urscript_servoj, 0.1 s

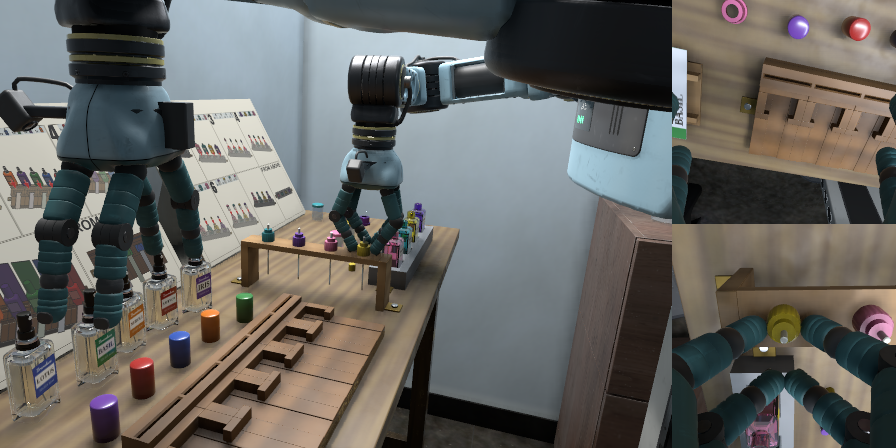R joints 80 35 -86 117 -99 92 -87, 383 -72 90, 0 0 -100, 98 -20 0, 17, tips 18 -17 131, 19 17 131, -19 7 131, -19 -7 131. L joints 88 50 -81 83 -92 98 -56, 539 285 165, 0 0 -100, 0 -100 0, 112, tips 19 66 131, 19 -66 131, -19 -66 131, -19 66 131. Torso joints 640. Base. Camera 349 613 301, 11 -96 -27, -99 -13 4
servoj([1.3887, 0.6065, -1.5067, 2.0393, -1.7254, 1.6012, -1.5113]) # right
rq_move(215) # right
set_thumb([0.018, -0.017, 0.131]) # right
set_index([0.019, 0.017, 0.131]) # right
set_middle([-0.019, 0.007, 0.131]) # right
set_ring([-0.019, -0.007, 0.131]) # right
servoj([1.5440, 0.8663, -1.4128, 1.4547, -1.6057, 1.7049, -0.9857]) # left
rq_move(0) # left
set_thumb([0.019, 0.066, 0.131]) # left
set_index([0.019, -0.066, 0.131]) # left
set_middle([-0.019, -0.066, 0.131]) # left
set_ring([-0.019, 0.066, 0.131]) # left
set_torso([0.640])
set_base([0.000, 0.000, 0.0000])

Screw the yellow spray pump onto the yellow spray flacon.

rq_move(255) # right
set_thumb([0.018, -0.011, 0.129]) # right
set_index([0.019, 0.007, 0.128]) # right
set_middle([-0.019, -0.001, 0.127]) # right
set_ring([-0.019, 0.002, 0.127]) # right
set_base([0.000, 0.000, 0.0001])
